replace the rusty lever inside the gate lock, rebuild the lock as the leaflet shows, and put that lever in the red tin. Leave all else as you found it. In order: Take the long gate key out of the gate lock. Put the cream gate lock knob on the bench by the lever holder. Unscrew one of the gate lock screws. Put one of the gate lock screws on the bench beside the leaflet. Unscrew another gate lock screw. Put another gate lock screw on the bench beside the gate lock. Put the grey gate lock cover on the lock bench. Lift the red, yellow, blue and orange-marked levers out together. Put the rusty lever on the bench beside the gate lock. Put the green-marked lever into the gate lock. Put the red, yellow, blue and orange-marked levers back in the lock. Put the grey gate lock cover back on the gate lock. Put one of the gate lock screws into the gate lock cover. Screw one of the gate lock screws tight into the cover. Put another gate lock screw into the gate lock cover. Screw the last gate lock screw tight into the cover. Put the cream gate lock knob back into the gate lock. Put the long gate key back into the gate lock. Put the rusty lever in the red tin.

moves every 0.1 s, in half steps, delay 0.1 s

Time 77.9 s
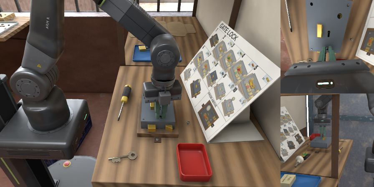C537 R515616375500600500594500535009e455489393

R498500501500382500500
R498500501500382500500
R498500501500384500500
R498500501500384500500
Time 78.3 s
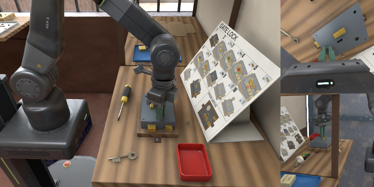C537 R515616375500600500531500595009e455489393

R498500501500382500500
R498500501500382500500
R498500501500384500500
R498500501500384500500
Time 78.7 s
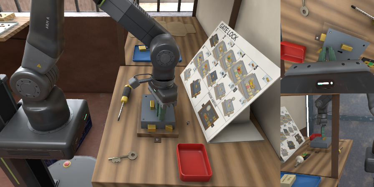C537 R515616375500600500445500584009e455489393

R498500501500382500500
R498500501500382500500
R498500501500384500500
R498500501500384500500
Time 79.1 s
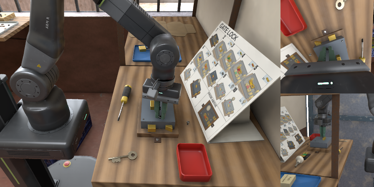C537 R515616375500600500400500509009e455489392

R498500501500382500500
R500500500500382500500
R500500500500384500500
R497500499500384500500
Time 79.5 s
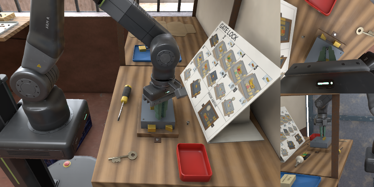C537 R515616375500600500431500428009e455489392

R498498501500390500500
R498496501500428500500
R500496500500470500500
R497496499
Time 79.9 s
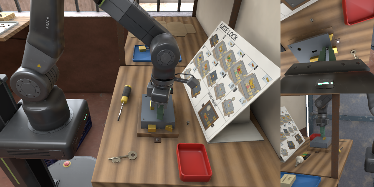C537 R515615375500600500479500402009e455489393

hold
R498498501
hold
R500496500
R499480498
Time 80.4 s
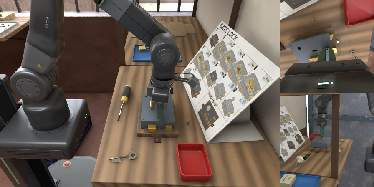C537 R515615375500600500479500402009e455489393

R499466498500504500500
R506464499500522500500
R517472497500548500500
R528484492500572500500
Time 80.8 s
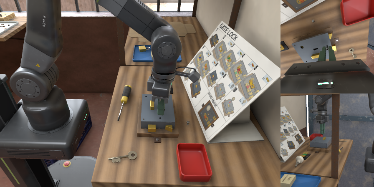C537 R516609375500600500467500406009e451487392

R534498491500588500500
R537506491500596500500
R539510490499598498500
R538516489499598498500
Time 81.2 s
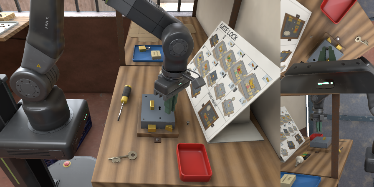C537 R524609373500600500415500447009e458490391

R536520490500596500500
R536522490500596500500
R537528491499598498500
R537536491499598498500
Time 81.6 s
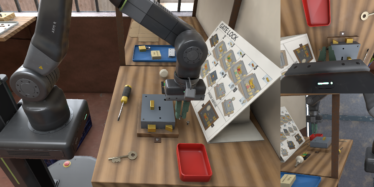C537 R533614370500600500402500519009e467495390

R534542491500590500500
R524546493500570500500
R514544496502546499500
R506530499501522497500
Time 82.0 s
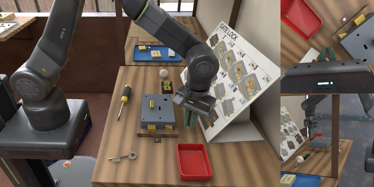C537 R540623369500600500430500571009e477501389

R500514500
R497508499
R497508499
R498508501
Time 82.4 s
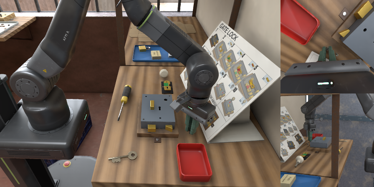C537 R540627369500600500434500575009e478503389

R498506501500500500510
R500502500500500500509
hold
hold
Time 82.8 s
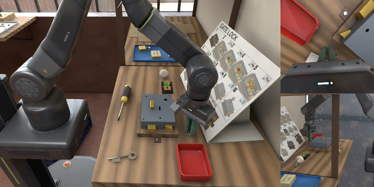C537 R540628369500600500434500575019e479503389

hold
hold
hold
hold
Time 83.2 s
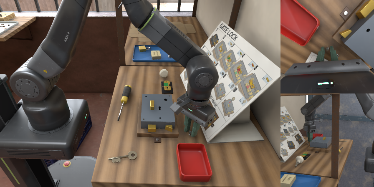C537 R540629369500600500434500575018e479503389

hold
hold
R497490499
R496480500500504500510
